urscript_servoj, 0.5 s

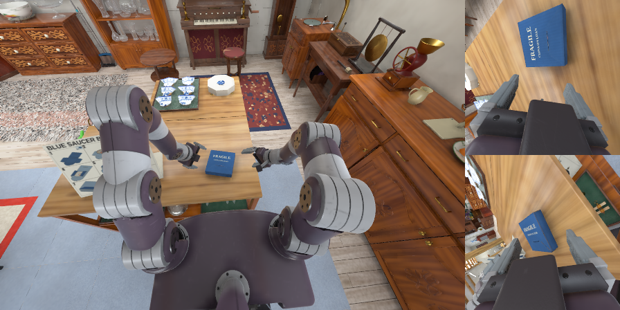R joints 14 9 77 76 94 42 -65, 452 -132 106, 43 58 -70, -41 -56 -72, 94. L joints 0 29 13 126 -54 -20 -68, 451 131 152, 39 -27 -88, -73 49 -47, 94. Torso joints 770. Base. Camera 13 -6 814, 55 -4 -83, -8 -100 0
servoj([0.2369, 0.1511, 1.3452, 1.3231, 1.6438, 0.7248, -1.1270]) # right
rq_move(0) # right
servoj([0.0086, 0.5131, 0.2214, 2.1929, -0.9496, -0.3415, -1.1856]) # left
rq_move(1) # left
set_torso([0.770])
set_base([0.000, 0.000, 0.0000])

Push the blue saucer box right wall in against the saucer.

servoj([0.3147, -0.0669, 1.3425, 1.5465, 1.5571, 0.7518, -1.1188]) # right
servoj([0.0526, 0.5428, 0.1346, 2.1989, -1.1305, -0.3236, -1.0387]) # left
set_base([0.000, 0.000, 0.0003])
